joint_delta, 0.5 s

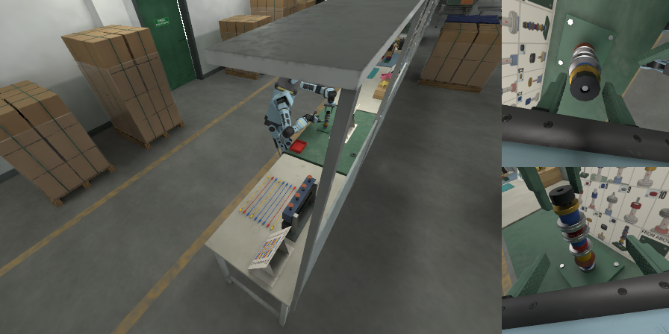R joints 46 55 -57 136 4 -38 -128, 441 -109 995, 74 60 -31, 63 -78 0, 110. L joints 98 1 -70 73 75 -107 -32, 500 -34 1046, -1 2 -100, -98 19 2, 52. Torso joints 477. Base. Camera 442 -2267 2272, -28 67 -69, 94 32 -7

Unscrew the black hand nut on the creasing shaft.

L500500500500500500500494
